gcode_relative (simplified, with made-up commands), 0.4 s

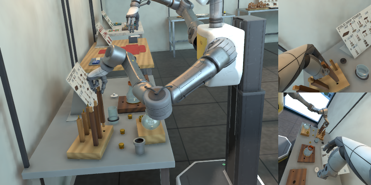R 463 -480 466, 0 0 -100, 45 89 0, 73, tips 11 6 134, 26 95 136, 7 95 136, -11 43 71. L 664 110 257, 1 -18 -98, -99 17 -4, 5, tips 16 -35 134, 17 -65 135, 7 -49 68, -11 -47 60. Base. Camera 455 1425 727, 1 -94 -35, -100 2 -7

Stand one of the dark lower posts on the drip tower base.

T1 G91 G1 X0.0 Y0.0 Z0.0 A0.0 B0.0 C0.0 S73.2
T2 G91 G1 X1.9 Y-78.6 Z38.4 A0.0 B-0.1 C-18.1 S0.0
